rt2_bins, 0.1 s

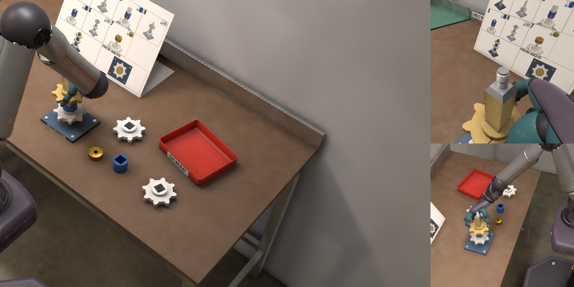R 508 135 129, -17 49 -86, 94 33 0, 79, tips 16 -1 125, 23 92 126, 6 94 125, -10 40 65, -22 39 59. Camera -409 -765 1320, 63 28 -73, 54 -83 15

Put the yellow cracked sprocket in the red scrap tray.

0 128 128 128 128 128 128 94 128 129 128 128 126 128 128 126 127 128 128 126 128 129 126
